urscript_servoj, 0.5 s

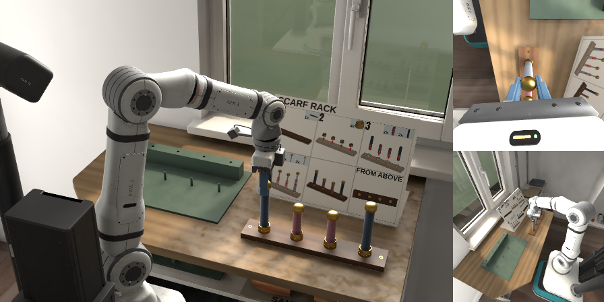R joints 35 4 113 -1 63 52, 399 -239 159, 0 -1 -100, 100 7 0, 29. Torso joints 331. Base. Camera -860 -609 1038, 81 31 -51, 35 -94 -1
servoj([0.6083, 0.0727, 1.9706, -0.0098, 1.0954, 0.9017])
rq_move(187)
set_torso([0.331])
set_base([0.000, 0.000, 0.0000])

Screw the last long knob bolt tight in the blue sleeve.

servoj([0.6037, 0.0722, 1.9719, -0.0090, 1.0987, 1.2757])
rq_move(198)
set_base([0.000, 0.000, -0.0001])
